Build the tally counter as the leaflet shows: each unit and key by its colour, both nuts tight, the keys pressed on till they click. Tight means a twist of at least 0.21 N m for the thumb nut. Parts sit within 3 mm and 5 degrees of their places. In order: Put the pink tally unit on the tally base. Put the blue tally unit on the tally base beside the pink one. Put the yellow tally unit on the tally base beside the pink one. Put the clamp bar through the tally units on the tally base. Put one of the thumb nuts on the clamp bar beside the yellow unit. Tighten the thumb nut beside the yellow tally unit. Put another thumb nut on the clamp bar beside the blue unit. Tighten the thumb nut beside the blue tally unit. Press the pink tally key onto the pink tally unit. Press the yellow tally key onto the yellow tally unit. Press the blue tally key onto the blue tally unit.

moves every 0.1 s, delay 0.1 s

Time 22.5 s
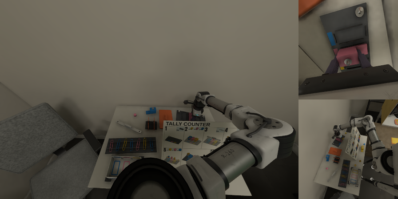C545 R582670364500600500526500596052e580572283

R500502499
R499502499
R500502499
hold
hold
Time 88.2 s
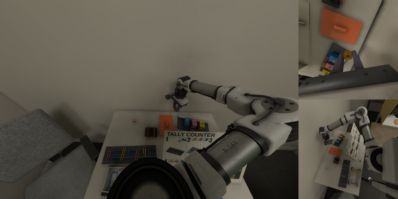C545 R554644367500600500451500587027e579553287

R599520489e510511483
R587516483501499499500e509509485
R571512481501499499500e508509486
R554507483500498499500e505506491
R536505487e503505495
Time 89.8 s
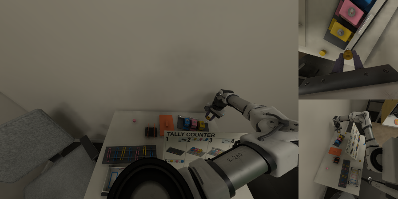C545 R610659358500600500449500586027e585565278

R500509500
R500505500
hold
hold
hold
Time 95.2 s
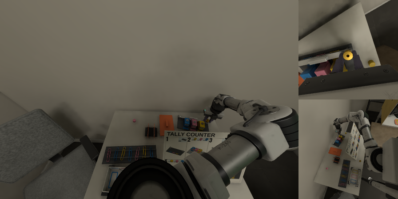C545 R611666357500600500595500468027e581560286

R500503501500549500500
R500502501500550500500
R501503500500550500500
R501503500500550500500
R501503500500550500500
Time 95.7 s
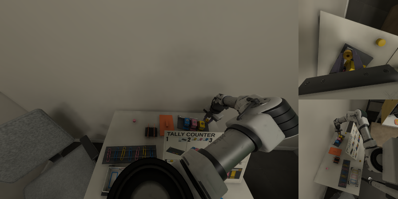C545 R610666358500600501538501407027e578556290

R501503500500550501500
R501503500500551501500
R502502499499551500500
R502502499499550500500
R502503499500550500500
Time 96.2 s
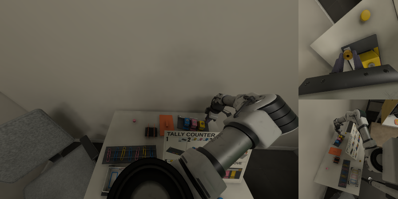C545 R610666358500600501452500412027e577555292

R501503499500544500500
R501503498499527501500
hold
hold
hold
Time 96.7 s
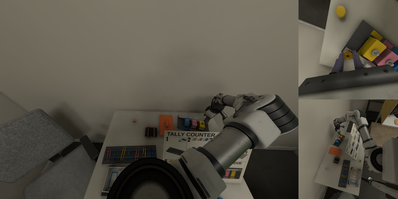C545 R611666358500600501416500446027e577556292

hold
R500501499500500500500
R500501498
Re504503495
R501500497
hold
hold
R500500498
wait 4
R500500500500500500500
hold
hold
hold
R500500500500500500515
R500500500500500500510
hold
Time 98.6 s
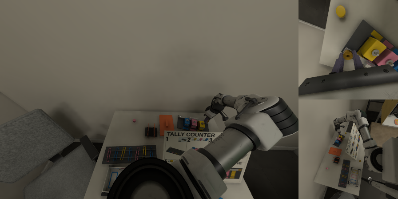C545 R610666358500600501416500446027e578557291

hold
hold
hold
hold
hold
R501501497499492500500e505506494
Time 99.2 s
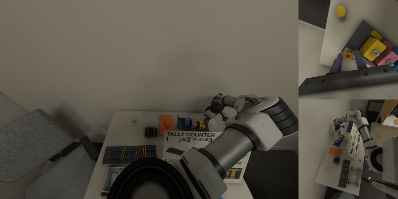C545 R610666358500600501416500446037e578557291

R502502495498482500500e511514486
R501502496499467500500e517523478
R500501499500453500500e519532473
R501500499500446500500e514528477
R501500500500445500500
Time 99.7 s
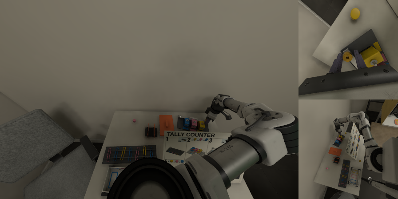C545 R611667357500600499447499415037e584565283

R500500500500445500500
R500501499500444500500
R500500500500444501500
R500500500500444501500
R500500500500445500500
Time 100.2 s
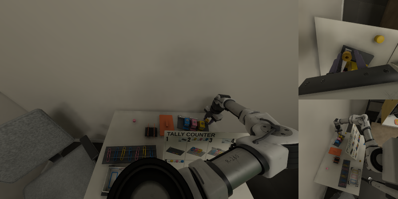C545 R611667357500600499542499409037e586571278

R500500500500444500500
R499500500500444501500
R500500500500444501500
R500500500500445500500
R500500500500445500500
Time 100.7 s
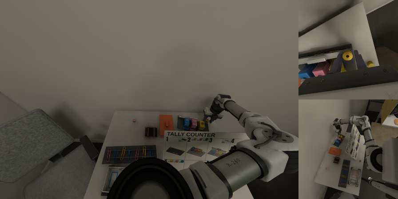C545 R611666357500600499600500497037e587575276

R500500500500444501500
R501500500500444501500
R500500500500444500500
R499500500500448500500
R500501500500467500500
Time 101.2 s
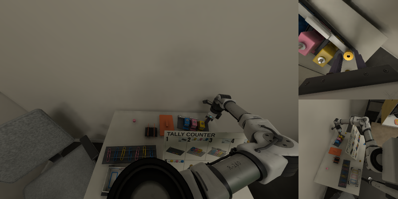C545 R611666357500600499565500576037e588578275

R500501500500487500500
R500500500
hold
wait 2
R500500500500500500495
hold
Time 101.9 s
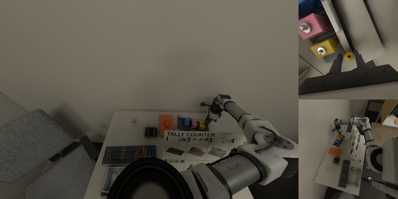C545 R611667357500600499539500592037e588578275

hold
hold
R500500500500500501495
hold
R499500499500500500495
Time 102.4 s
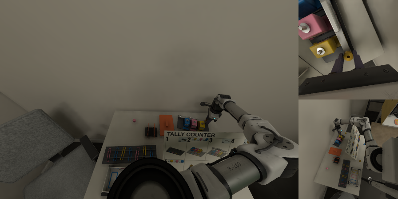C545 R611666357500600500539500592028e588578275

hold
R500500499499500500495
hold
hold
hold
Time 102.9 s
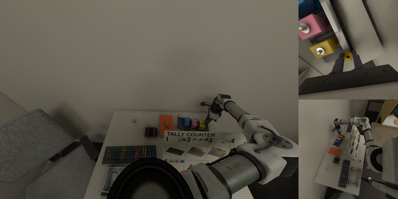C545 R611666357500600500540500592027e588578275

hold
R500500500500500500500
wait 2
R500500500500503500500
R500500499500510500500
R500500500500515500500
R500500500500516500500
R500500500500516500500
R500500500500516500500
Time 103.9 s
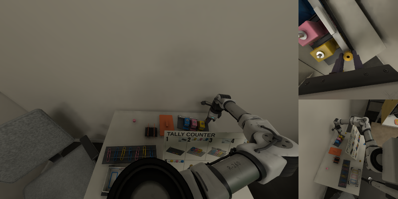C545 R611666357500600500555500584027e588578276

R500500500500516500500
R500500500500516500500
R500500500500516500500
R500500500500516500500
R500500500500516500500
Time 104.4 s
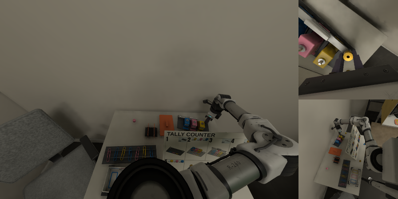C545 R611667357500600500577500564027e588577276

R500500500500516500500
R500500500500516500500
R500500500500516500500
R500500500500516500500
R500500500500516500500
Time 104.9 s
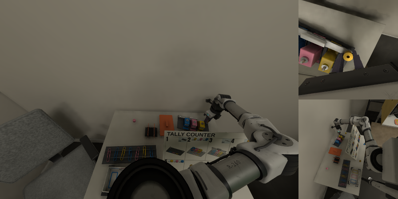C545 R611667357500600500592500540027e587577276

R500500500500516499500
R500500500500516499500
R500500500500513500500
hold
hold
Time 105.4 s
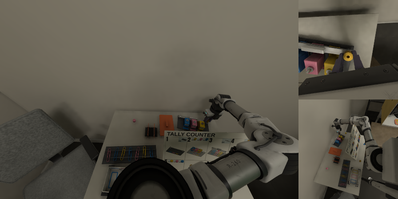C545 R611667357500600500599500513027e587576276

hold
R500501500500509500500
R500501500500525500500
R500501500500537500500
R500500500500541500500
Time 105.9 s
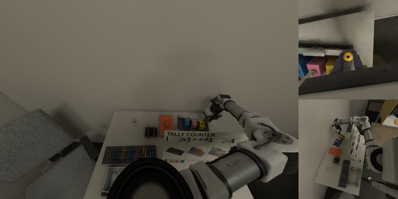C545 R611667357500600500600500496027e587575277

R500500500500541499500
R500500500500541499500
R500500500500542500500
R500500500500542500500
R500500500500542500500
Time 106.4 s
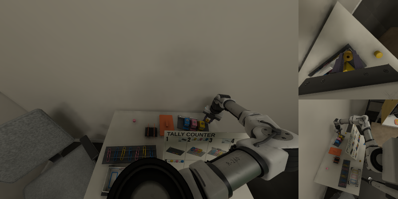C545 R611667357500600500571500430027e587573278

R500500500500542500500
R500500500499542500500
R500500500499541500500
R500500500500541499500
R500500501500542499500
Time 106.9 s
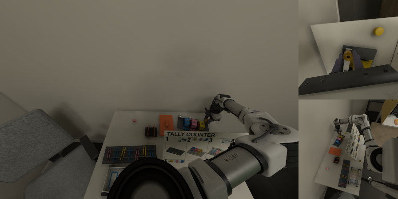C545 R611667358499600499504500400027e586571279

R500500500500542500500
R500500500500541500500
R500500500499541500500
R500500500499542500500
R500500500500542500500
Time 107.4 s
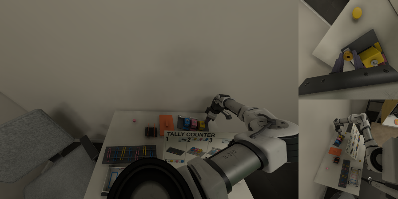C545 R611667358500600500435500424027e585568281

R500500500500541500500
R501500500500541500500
R500500500500533500500
R500500500499517500500
hold
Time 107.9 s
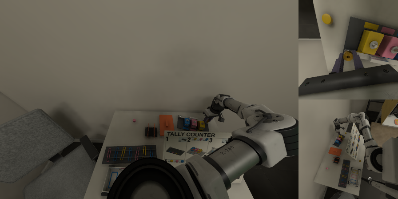C545 R611667358500600500401500484027e583565284

hold
R500500500500500500515
hold
hold
hold
hold
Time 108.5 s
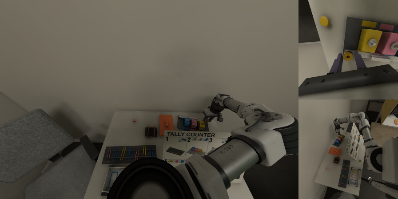C545 R611667358500600499401500488042e583564284

hold
hold
R500500500500487500500
R500500499500463500500
R501500499500445500500
R501500500500438501500
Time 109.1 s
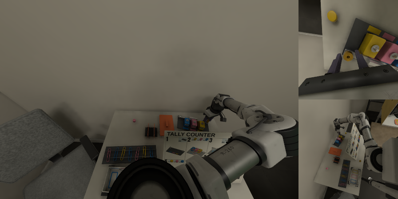C545 R611667358500600499410500456042e584565283

R500500500500437501500
R500500500500437500500
R499500500500437500500
R499500500500438500500
R501500499500438500500
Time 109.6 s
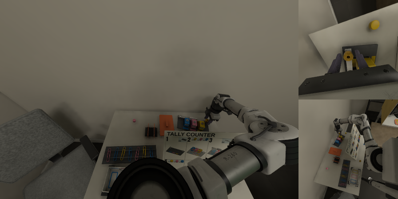C545 R611667358500600499501499400042e585570280

R501501499500437500500
R500501500500437501500
R499500501500437501500
R499500501500438500500
R500500500500438500500
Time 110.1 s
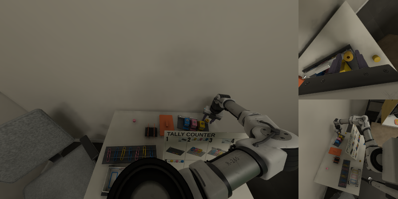C545 R611667358500600499590499457042e587574278

R500500499500451500500
R500500500500474500500
hold
hold
hold
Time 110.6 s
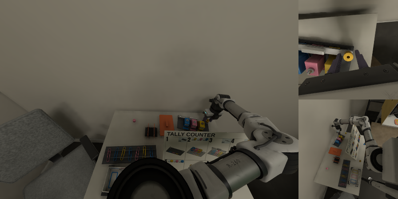C545 R611667358501600500599499512042e587576277

hold
R500500500500500500495
hold
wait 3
R500500500500500500495
hold
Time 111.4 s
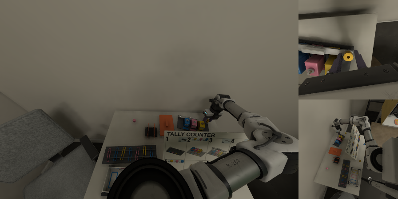C545 R611667358501600500599499512032e587576277

R500500500500500500495
hold
R500500500500500500495
hold
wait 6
R500500500500509500500
